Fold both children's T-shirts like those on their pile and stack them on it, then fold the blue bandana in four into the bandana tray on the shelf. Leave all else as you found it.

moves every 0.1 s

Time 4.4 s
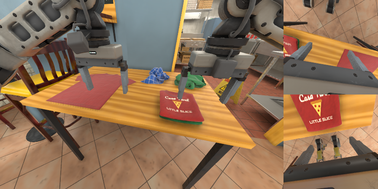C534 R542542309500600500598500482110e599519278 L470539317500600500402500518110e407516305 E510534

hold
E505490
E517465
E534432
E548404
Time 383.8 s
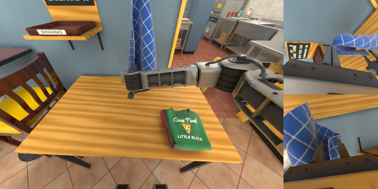C545 R486573368492543590400500491040e561536308 L494493372478553582522585451002e446485294 E500545

R500500500
R500499500500500500496
hold
hold
hold
R500501500500500500493e498493501
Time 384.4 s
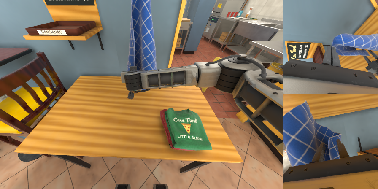C545 R486573368492543590400500491036e561536308 L494493372478553582522585451002e446485294 E500545

R500501500500500500485
R500501499
R500501499499500500493
R500502499
R499502500500500500494
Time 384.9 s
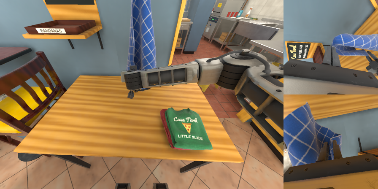C545 R486572367492544589400500491014e561533308 L494492372478553582522585451002e446484293 E500545

R499502500
R500502500500500500495
R500501499
R500501499
hold
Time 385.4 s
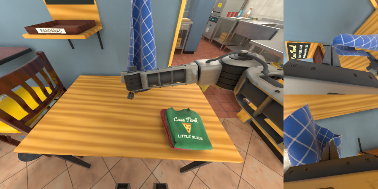C545 R486573367492544589400499491002e560533308 L494492372478553582522585451002e446484293 E500545

hold
hold
hold
hold
hold
R501499498500499499500 L497500500500498497500
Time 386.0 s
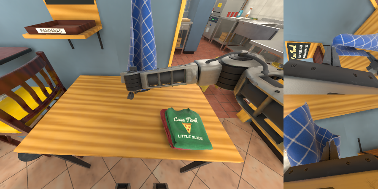C545 R486573367492544589400500491002e560533308 L494492372478553582522585451002e446484293 E500545

R501499495499499498500 L495500500500497495500
R501499494499499498500 L493500500500497494500
R500498494499498498500 L492500500501496493500
R501498494499498498500 L492500500501496492500
R502498493499498498500 L492501500501496492500
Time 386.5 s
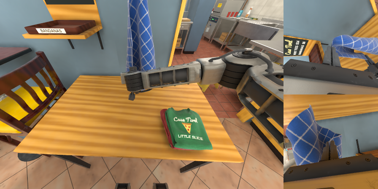C545 R486572364491546588401503488002e562532308 L491492372479555581535582454002e443485294 E500545

R502498493499499498500 L491501500500495492500
R501497493498499498500 L491501500500495491500
R502497492498498498500 L491500500501495491500
R503497492499498497500 L490500500501495491500
R503497492499498497500 L489501500501495490500
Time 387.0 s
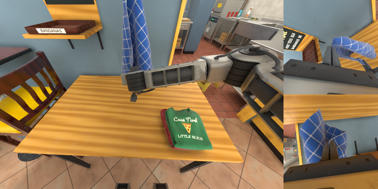C545 R488571360490548587401507485002e564530308 L485492372481557580552575459002e438485294 E500545

R503497493498498497500 L488502500501494489500
R503496493498497497500 L488501500501494489500
R504495493498497497500 L489500500500494489500
R504494494498498497500 L487500500500494489500
R503494494498498497500 L487501500501494489500
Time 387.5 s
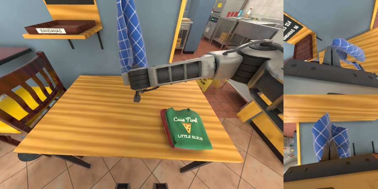C545 R490568356489552585403511480002e567527307 L479492372484560578570563466002e431487294 E500545

R503494495498497497500 L486501500501494488500
R504494495498497497500 L486501500501493488500
R504494497498497497500 L486501500501493488500
R504493498498497496500 L486500500501493488500
R504493499498496494500 L485500499500492487500
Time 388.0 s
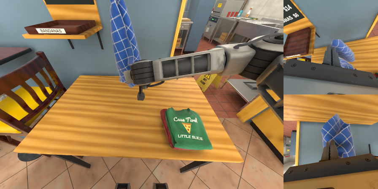C545 R492565354487556582405516474002e570523306 L471493372488562578586546477002e423489294 E500545

R505492499498495493500 L484502498498491485500
R506491499498494492500e508484496 L483504498498490484500
R507491499498493491500 L482504498498490485500
R507490498498493491500 L482505497497489485500
R507489498497493491500 L482506497497489484500
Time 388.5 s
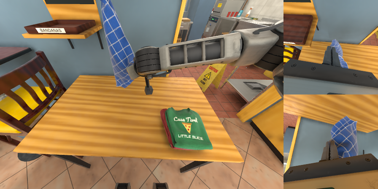C545 R495560353487560579412529463002e573515304 L462494371492567574598518493002e415492293 E500545

R508489499497493491500 L482507497497490484500
R508489500498493491500 L482508497497490484500
R509487501498493492500 L482508496497489484500
R509487500498493492500 L482509496498489484500
R508487500498493491500 L482509496498490484500
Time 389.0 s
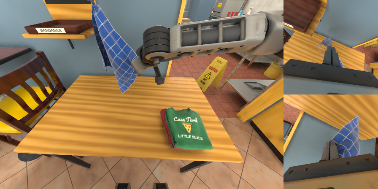C545 R499553353487566574423540450002e577509301 L453499369500572569598488513002e406497291 E500545

R507487500498493491500 L482509496497490485500
R506487499497493491500 L483508496497489485500
R506487499497493491500 L486509496497489484500
R506487499498493492500 L488508496497490485500
R505488500498493492500 L488508497497489486500
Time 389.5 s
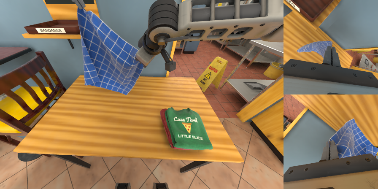C545 R503546352489571569438550439002e579504299 L444503367508575566587462533002e398503288 E500545

R504488500497493492500 L489508496496488487500
R503488500497492493500 L489509496494488487500
R502489501497492493500 L489509496494488488500
R503489502497493493500 L489510496494487488500
R503488502497493494500 L489510496494488489500
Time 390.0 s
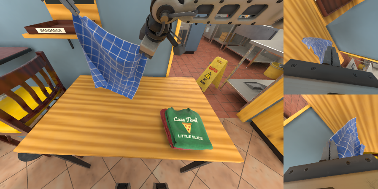C545 R505540353490576564454553429002e579500297 L438508364511578561566448555002e394507286 E500545

R503488502498492494500 L490510497495488489500
R503489503498493494500 L492510497495488489500
R502489503497493494500 L493510496495489489500
R501489504497493494500e495492499 L493510496495489490500e492503494
R501490504498493494500 L493510496495489490500
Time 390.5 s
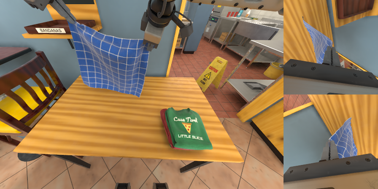C545 R506534354490581558471554421002e578497296 L434514363515581556540443572002e390510284 E500545

R502491503498494494500 L494509496495490490500
R502491503498494495500 L494510497495491490500
R501491504498494495500 L494509497496491491500
R501491504498494495500 L494509497496491492500
R501492504498495495500 L495509497496491492500
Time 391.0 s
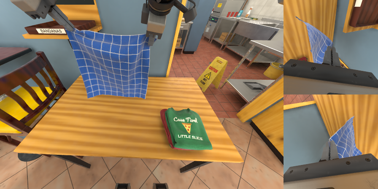C545 R507530356492584554486553416002e575495296 L430519361520583552517445582002e387513282 E500545

R501493504498495496500 L496509497496492492500
R500493504498495496500 L496508496497492493500
R500493503499496496500 L497507496497493493500
R500494502499496496500 L497506497497494493500
R501494503499496497500 L498506499497494494500
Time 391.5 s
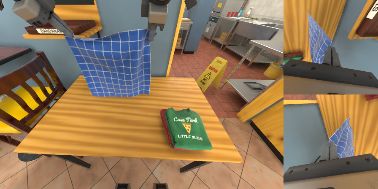C545 R507526358494586551497551414002e572494297 L428524359524583550497449586002e384516279 E500545

hold
L500501499
L500500499
hold
hold
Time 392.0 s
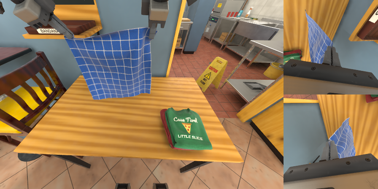C545 R507525359494586550499550414002e572494297 L428524359525583550493450587002e383517279 E500545

hold
hold
hold
hold
hold
